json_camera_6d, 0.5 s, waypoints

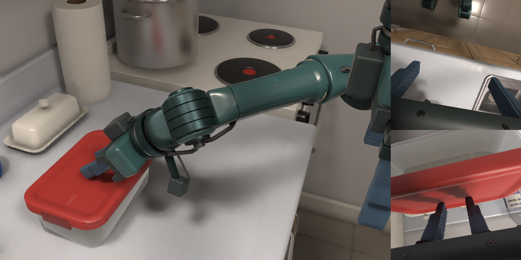R -160 53 647, -73 34 59, -36 54 -76, 31. L 169 37 374, -3 82 58, -36 53 -77, 110. Camera 511, 3 -82 -58
{"right": {"position": [-0.160, 0.053, 0.647], "rotation": [0.578, 0.769, 0.272, -0.361, 0.540, -0.760], "gripper": 0.031}, "left": {"position": [0.169, 0.037, 0.374], "rotation": [0.931, 0.230, -0.283, -0.364, 0.529, -0.766], "gripper": 0.110}}

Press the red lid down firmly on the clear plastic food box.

{"right": {"position": [-0.161, 0.066, 0.657], "rotation": [0.579, 0.768, 0.274, -0.360, 0.542, -0.760], "gripper": 0.031}, "left": {"position": [0.169, 0.037, 0.374], "rotation": [0.931, 0.230, -0.283, -0.364, 0.530, -0.766], "gripper": 0.110}}
